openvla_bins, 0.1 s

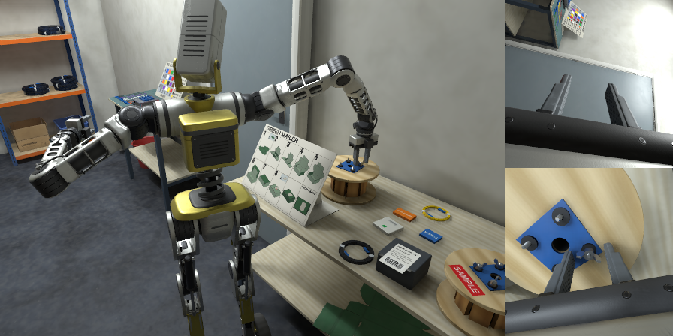R 462 -28 1512, 2 89 45, 93 -19 32, 43. L -673 -180 1465, 7 -45 89, -2 -89 -45, 50. Base. Camera 1620, -2 -89 -46

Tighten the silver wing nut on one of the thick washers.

128 128 128 127 92 110 99 128 128 128 128 128 128 116 128 128 128
